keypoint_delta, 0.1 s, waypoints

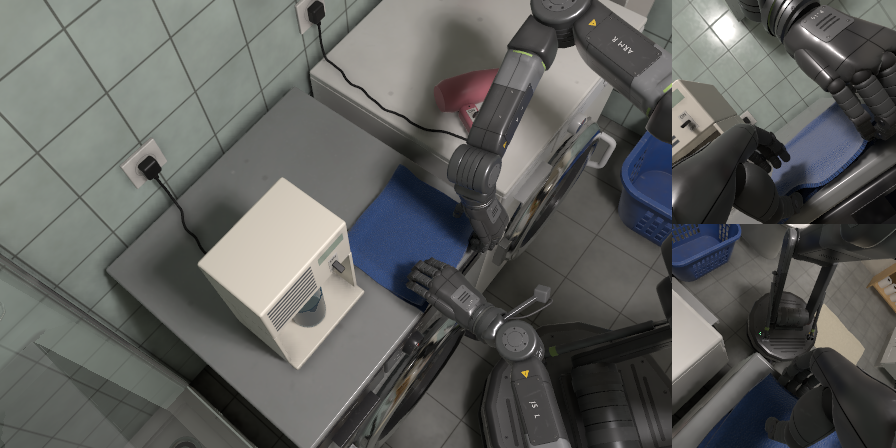R 168 1114 544, -37 90 24, 76 44 -48, 41, tips 15 19 124, 21 75 125, 4 74 125, -13 75 121, -28 77 109. L 85 1113 423, -41 81 43, 56 59 -58, 40, tips 15 -19 125, 21 -75 125, 4 -74 125, -13 -75 121, -28 -77 109. Camera 2001, -8 89 44, 100 9 0

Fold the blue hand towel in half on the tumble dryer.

R502498498498500501505503497t500499500i500500500m500501500r500500501l500499500 L504498499t500500500i500500500m500500500r500500500l500500500
